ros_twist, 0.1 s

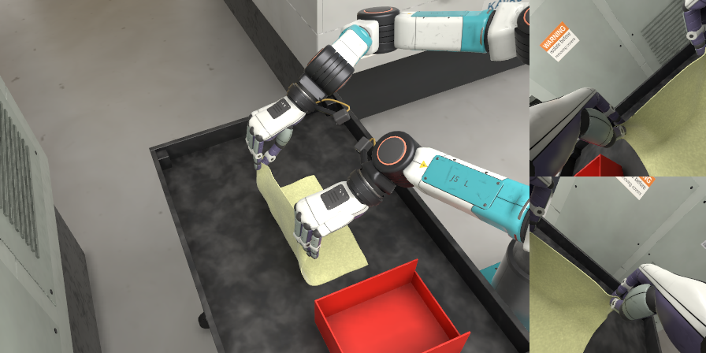R 653 -232 966, 28 2 -96, 96 6 28, 0, tips 18 50 120, 20 63 122, 4 47 122, -12 50 119, -28 52 107. L 655 -27 967, 28 -1 -96, -96 7 -29, 0, tips 15 -44 122, 21 -54 121, 3 -48 123, -12 -48 119, -28 -50 106. Camera 853 438 1698, -19 -64 -74, -93 36 -8

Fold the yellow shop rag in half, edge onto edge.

right_twist: {linear: {x: 0.105, y: -0.001, z: -0.093}, angular: {x: -0.04, y: 0.04, z: -0.02}}
right_gripper: {position: 0.000}
right_thumb: {thumb_x: 0.000, thumb_y: 0.000, thumb_z: 0.000}
right_index: {index_x: 0.000, index_y: 0.000, index_z: 0.000}
right_middle: {middle_x: 0.000, middle_y: 0.000, middle_z: 0.000}
right_ring: {ring_x: 0.000, ring_y: 0.000, ring_z: 0.000}
right_little: {little_x: 0.000, little_y: 0.000, little_z: 0.000}
left_twist: {linear: {x: 0.106, y: -0.003, z: -0.092}, angular: {x: 0.01, y: 0.05, z: 0.00}}
left_gripper: {position: 0.000}
left_thumb: {thumb_x: 0.000, thumb_y: 0.000, thumb_z: 0.000}
left_index: {index_x: 0.000, index_y: 0.000, index_z: 0.000}
left_middle: {middle_x: 0.000, middle_y: 0.000, middle_z: 0.000}
left_ring: {ring_x: 0.000, ring_y: 0.000, ring_z: 0.000}
left_little: {little_x: 0.000, little_y: 0.000, little_z: 0.000}
